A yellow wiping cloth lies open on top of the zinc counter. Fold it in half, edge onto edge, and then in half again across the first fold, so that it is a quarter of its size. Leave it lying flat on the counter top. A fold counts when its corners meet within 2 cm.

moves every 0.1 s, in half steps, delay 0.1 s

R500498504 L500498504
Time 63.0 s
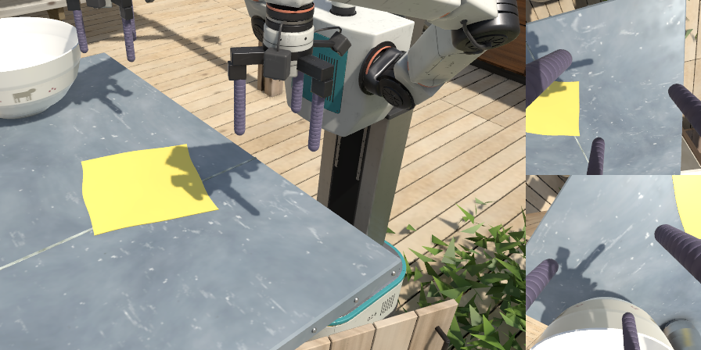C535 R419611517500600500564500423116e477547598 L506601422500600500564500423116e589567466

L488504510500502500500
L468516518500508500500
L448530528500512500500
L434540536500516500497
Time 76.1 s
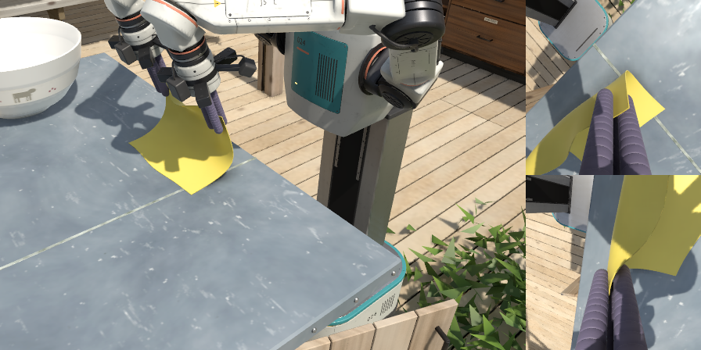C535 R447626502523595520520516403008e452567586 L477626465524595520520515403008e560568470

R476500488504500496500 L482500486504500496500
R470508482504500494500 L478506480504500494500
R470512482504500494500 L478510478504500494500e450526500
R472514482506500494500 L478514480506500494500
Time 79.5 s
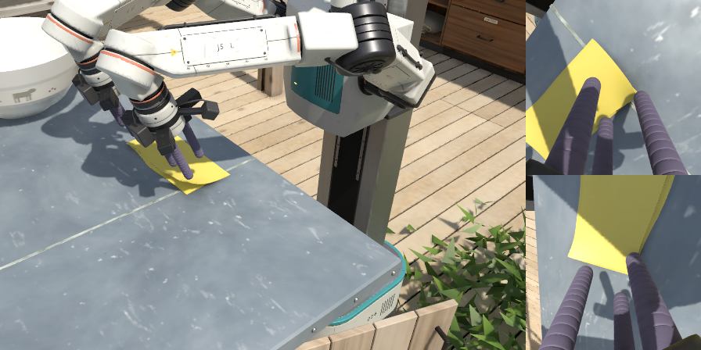C535 R431639489526594522520517404043e451585568 L463639452526594522520517403043e542580469

R496450514482498520504e496446554 L486480508480488520504
R502458530484498518500e494446566 L488494520484480516500
R506468542486496514503 L488502532486472512503
R510474550490494510500 L490506538488470510500
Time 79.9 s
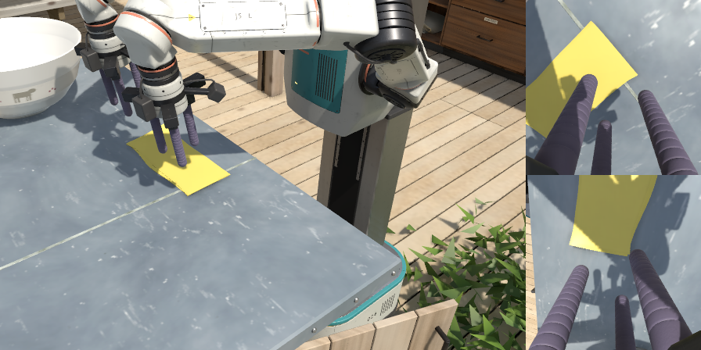C535 R429629491511599510519507402052e451572580 L460634454511599510527507404052e550574469

R512476556492494508503 L490506540490468508500
R514480562494494506500 L492510538492468506500
R516482568494494506500e490476578 L492512540494468506504e502486512
R518486580496494506500e488480588 L496516540494470506500e502488510
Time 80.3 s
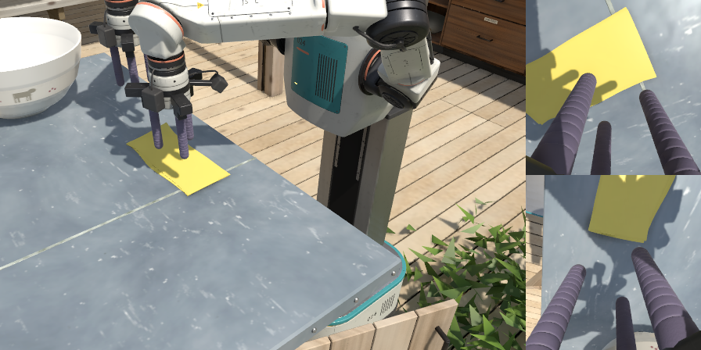C535 R432624503503600503524502403058e451562598 L458636462503600503550501413055e554569472

R522488590496494504500e490484594 L502520536494476504500
R524492590498492500500e494490588 L508532528498486502500
R524496584e494496576 L510540516
R520500570502496500500e496500562 L510546508
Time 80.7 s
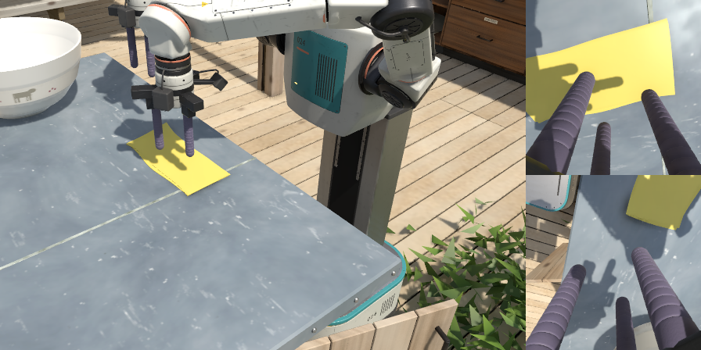C535 R436622522500600499529499404058e449558620 L458641469500600500564500423059e556566474

R514502554502496500500e496504546 L510542504500500500500
R510500530 L508524502
R504498512
R502498502
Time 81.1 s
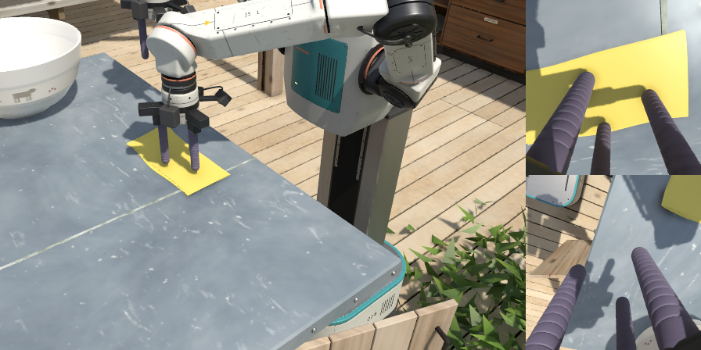C535 R439622533500600499531499405058e449558632 L459650470500600500565500424059e556567472

hold
hold
hold
hold
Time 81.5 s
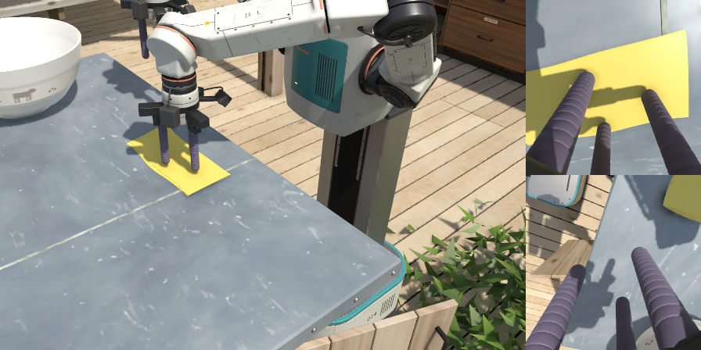C535 R439622533500600500531500405058e449558632 L459650470500600500565500424059e556567472

R502498500
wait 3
L502502500
L502508500
L502510502
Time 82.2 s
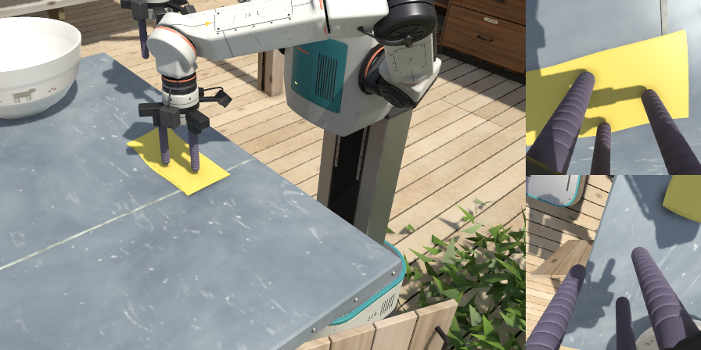C535 R439622533500600500531500405058e449558632 L459650470500600500565500424059e556567472

L500502502
L508498496
L520500486
L536502468
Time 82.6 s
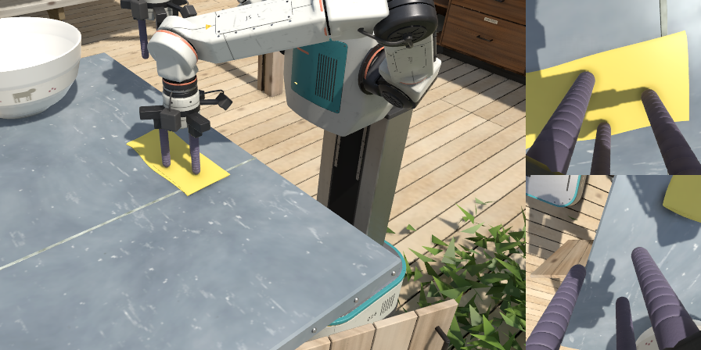C535 R439622533500600500531500405058e449558632 L460651469500600500565500424059e557568471

R502496500 L552504450
L568506436
L576508430
R502500500 L580508426
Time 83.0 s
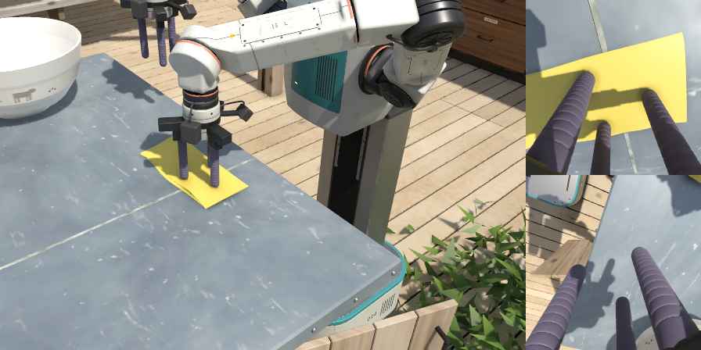C535 R439622533500600500531500405058e449558632 L472651458499600500565500424059e567568467

L582508424
L582508422
L582508424
L582508424
